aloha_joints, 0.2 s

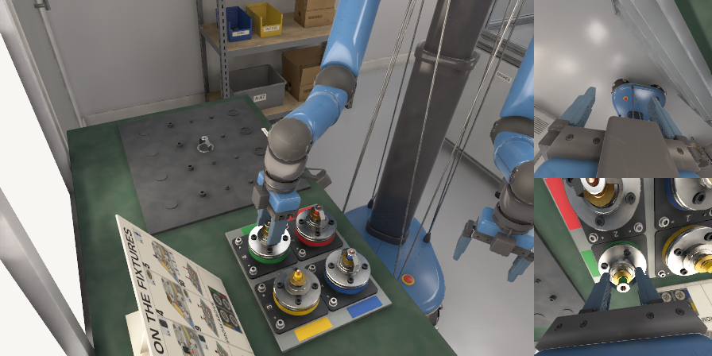R joints -7 34 72 -6 -100 43, 651 -171 81, 12 -9 -99, 60 80 0, 43. L joints 4 9 105 0 -114 -4, 476 240 46, 0 0 -100, 0 -100 0, 94. Torso joints 724. Base. Camera 1133 81 704, -66 -36 -66, -49 87 2
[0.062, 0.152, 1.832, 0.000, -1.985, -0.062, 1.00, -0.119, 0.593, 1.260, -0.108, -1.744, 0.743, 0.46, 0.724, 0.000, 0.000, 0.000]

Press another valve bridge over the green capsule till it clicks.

[0.063, 0.153, 1.833, 0.000, -1.986, -0.063, 1.00, -0.120, 0.594, 1.256, -0.103, -1.750, 0.744, 0.36, 0.724, 0.000, 0.000, 0.000]
